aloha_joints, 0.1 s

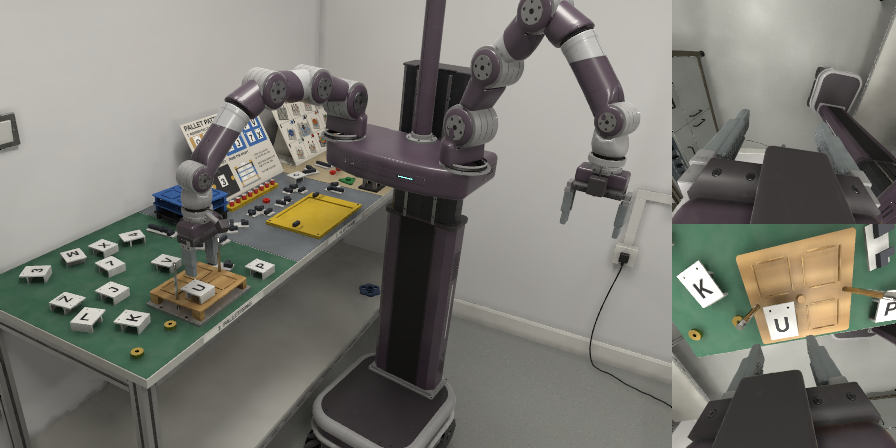R joints 3 68 5 61 0 46 79, 588 -219 132, 0 0 -100, -99 -12 0, 62. L joints 72 19 6 113 0 42 -72, 174 529 323, 0 0 -100, 0 -100 0, 94. Torso joints 845. Base. Camera 1376 717 817, -74 -52 -43, -59 81 4
[1.251, 0.336, 0.109, 1.971, 0.001, 0.726, -1.251, 1.00, 0.060, 1.194, 0.079, 1.069, 0.003, 0.802, 1.386, 0.66, 0.845, 0.000, 0.000, 0.000]

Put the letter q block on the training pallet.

[1.252, 0.336, 0.109, 1.971, 0.001, 0.726, -1.252, 1.00, 0.060, 1.181, 0.081, 1.080, 0.001, 0.804, 1.387, 0.72, 0.845, 0.000, 0.000, 0.000]
